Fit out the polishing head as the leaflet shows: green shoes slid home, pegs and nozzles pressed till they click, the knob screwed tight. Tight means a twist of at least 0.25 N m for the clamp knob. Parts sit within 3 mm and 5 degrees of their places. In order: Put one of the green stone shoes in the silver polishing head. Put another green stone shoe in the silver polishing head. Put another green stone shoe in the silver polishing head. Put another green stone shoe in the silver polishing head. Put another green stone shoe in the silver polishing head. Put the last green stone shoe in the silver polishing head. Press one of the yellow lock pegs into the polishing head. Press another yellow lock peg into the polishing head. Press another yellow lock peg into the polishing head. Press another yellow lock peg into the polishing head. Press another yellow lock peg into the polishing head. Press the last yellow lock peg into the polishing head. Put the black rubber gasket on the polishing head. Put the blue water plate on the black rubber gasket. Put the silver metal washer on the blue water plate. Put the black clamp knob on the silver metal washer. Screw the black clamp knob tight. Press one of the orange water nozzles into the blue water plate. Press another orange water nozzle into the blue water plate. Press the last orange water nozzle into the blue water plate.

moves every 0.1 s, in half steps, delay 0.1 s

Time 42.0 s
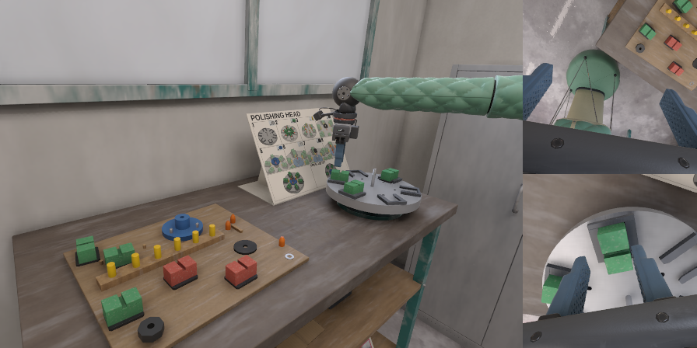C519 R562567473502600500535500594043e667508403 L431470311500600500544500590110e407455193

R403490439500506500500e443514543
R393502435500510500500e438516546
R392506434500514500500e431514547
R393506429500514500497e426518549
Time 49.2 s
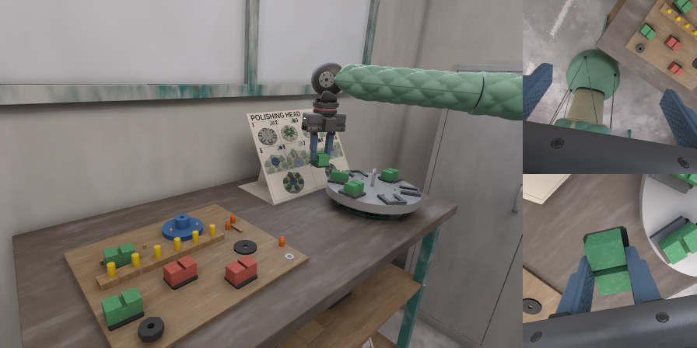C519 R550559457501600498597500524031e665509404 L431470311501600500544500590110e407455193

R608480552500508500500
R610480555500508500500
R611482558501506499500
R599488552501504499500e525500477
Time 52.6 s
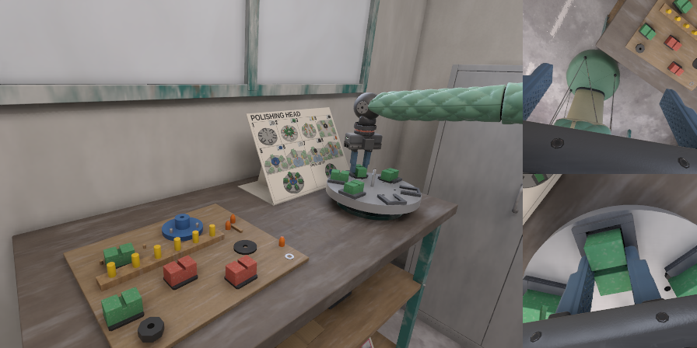C519 R586580491501600498599499517031e671509399 L431470311501600500544500590110e407455194

hold
R500498503
hold
hold
R499498501501500501514
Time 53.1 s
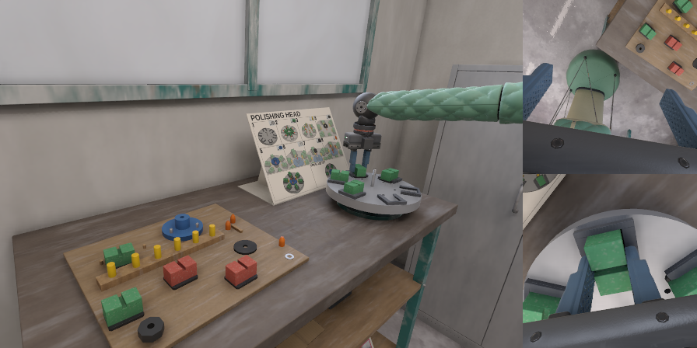C519 R585580492501600497599499517031e671509400 L431470311501600500544500590110e407455194

R499498501503500500512
hold
R500492497
R503476494
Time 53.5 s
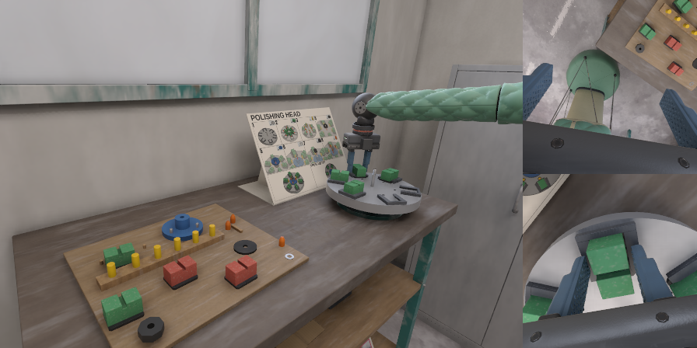C519 R585581493501600498599499517043e671509400 L430470311501600499544500590110e407455194

R503460494e496510504
R498438490
R488426483499498501500
R466444460500494500500
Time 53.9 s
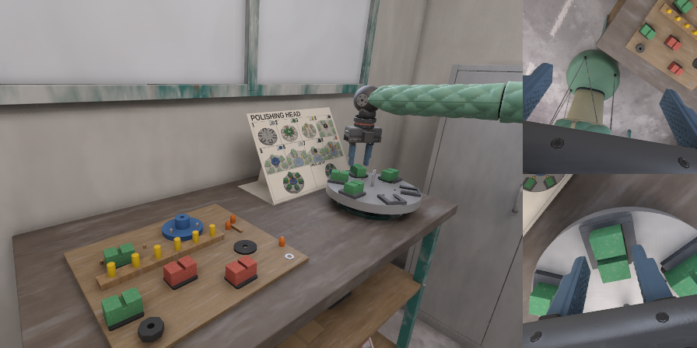C519 R585571491501600499599499517043e672509399 L431470311500600500544500590110e407454193

R442470437500490500505
R427490420500482500500e485504513
R418500409500472500500e483508515
R415504406500466500500e475504521
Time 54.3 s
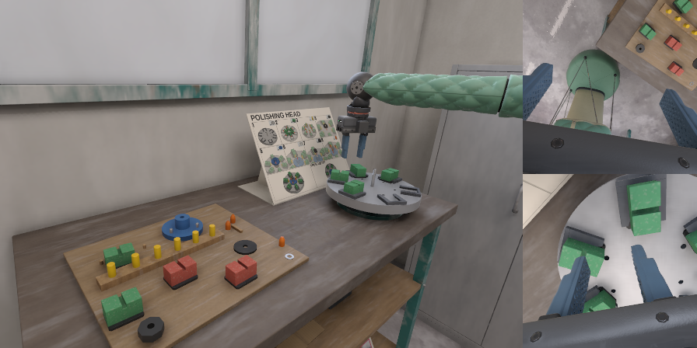C519 R571566477501600499596499528048e671509400 L430470311501600499544500590110e407455193

R414506405499460501497e472502523
R417506408497458500500e468508528
R418506406497458500507e463506531
R417508405500456500500e457508534
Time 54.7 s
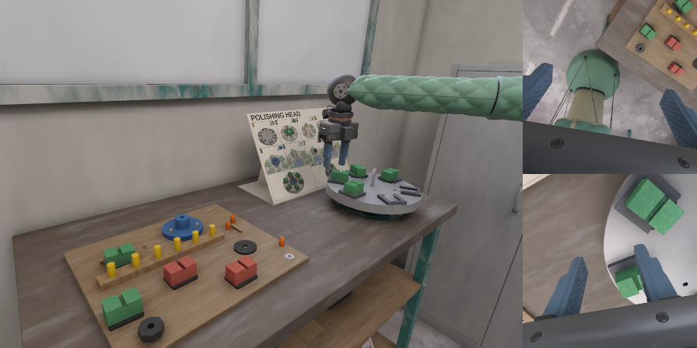C519 R553567457502600499583499555045e666510404 L431470311500600500544500590110e407454193

R417508408500456500500
R415504412499458501500
R413504409499456501500
R414502405500456500500
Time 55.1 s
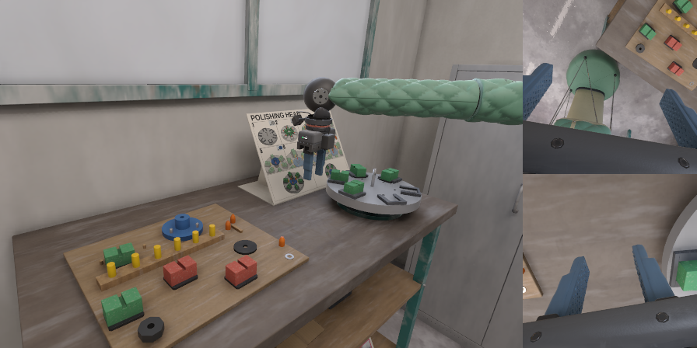C519 R534570437502600500561499579045e656511411 L430470311501600499544500590110e407455194

R415502403500458500500
R415502403499458501500
R412502403499458501500
R415504406500458500500
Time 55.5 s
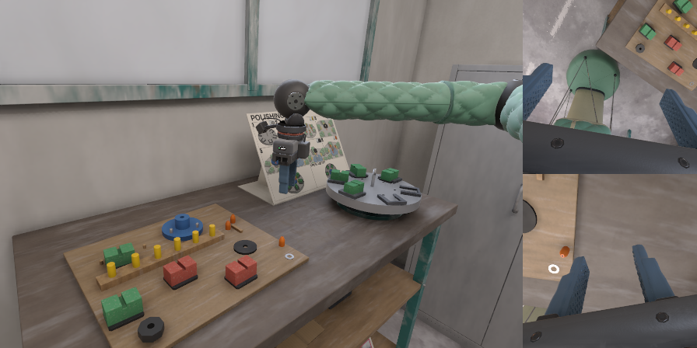C519 R515571417502600500532499595045e638514421 L430470311501600499544500590110e407454194

R415504406500458500500
R417502405499458501500e385514540
R418502403499458501500
R418502406500458500500
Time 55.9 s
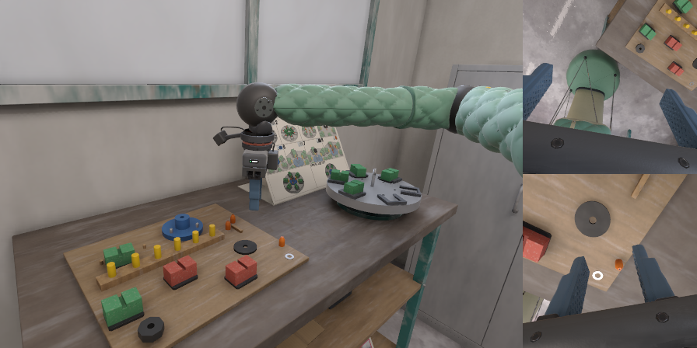C519 R496572396502600501499499600045e614517429 L430470311501600499544500590110e407454194

R417508408500458500500
R414508405500456500500e360520517
R418508406500458500500e364512509
R415504403499458501500
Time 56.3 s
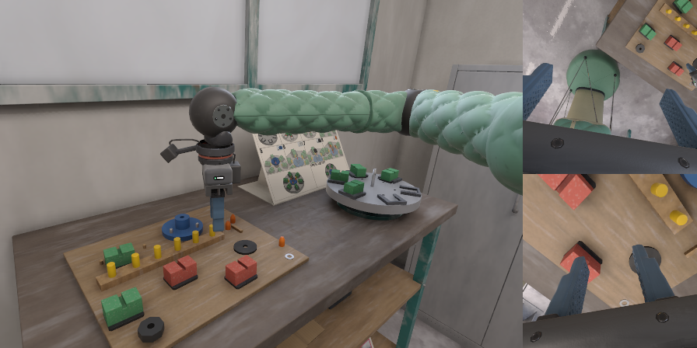C519 R477575376502600501467499594045e585521433 L430470311501600499544500590110e408454194

R418504403499460501500
R420504405500466500500
R422506410500474500500
R434522421499484501500e389520475
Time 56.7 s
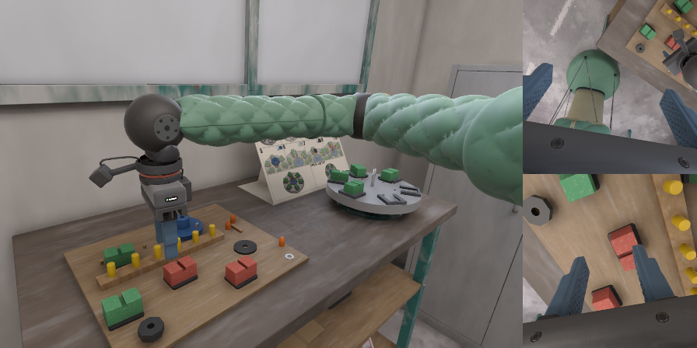C519 R459576356502600502442500581045e556525430 L430470311501600499544500590110e408454194

R450538439500492503500e417524477
R474540464500496503500e450522483
R492532485
R498516496
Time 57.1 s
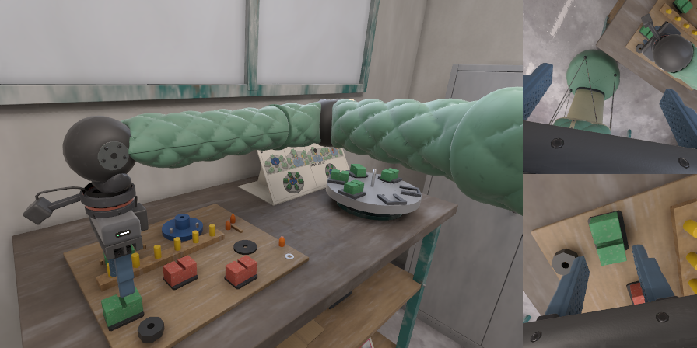C519 R450584345501600502437500578045e545528427 L430470311501600500544500590110e408454194

R501504499500500500500
hold
hold
R498514496
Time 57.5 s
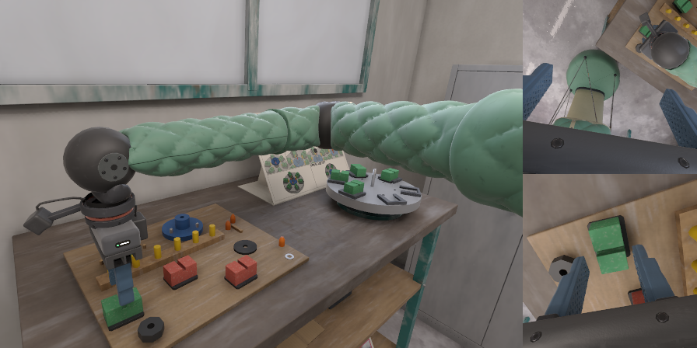C519 R449586345501600501437500578045e544529427 L431470311500600500544500590110e408454194

R498530496
R498536496
R497532497500500500474
R500518497
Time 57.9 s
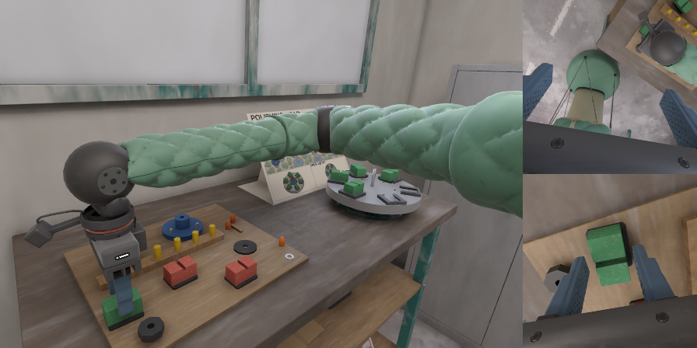C519 R449593345501600501437500578045e544533426 L430470311501600499544500590110e408454194

hold
hold
hold
hold
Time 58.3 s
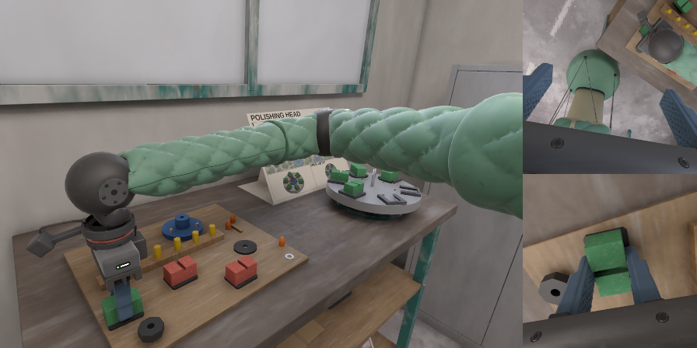C519 R449594345501600501437500578031e544533426 L431470311501600500544500590110e408454194

R501494499
R501480499
R507460501
R526440516
R549432533500504500500
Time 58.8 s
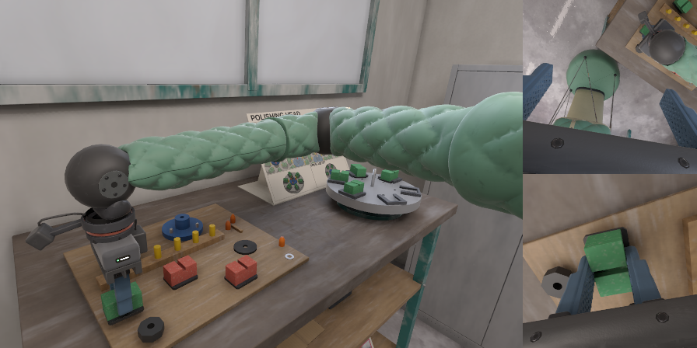C519 R450589346501600501437500578031e547530427 L430470311501600499544500590110e408454194

R572444552500508500500e588472523
R592462565501512499500e611474522
R601478571501518499500e626482518
R601482574500520500500e635486509
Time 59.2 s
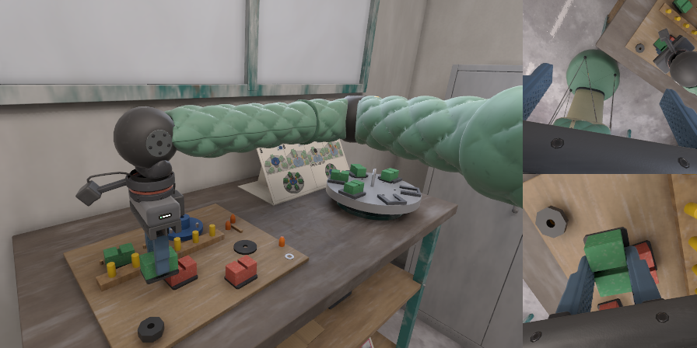C519 R467579358501600501443499582031e573524432 L431470311500600500544500590110e408454194

R600480575500522500500e639480502
R598480574501522499500
R598478574501522499500
R598478576500522500500
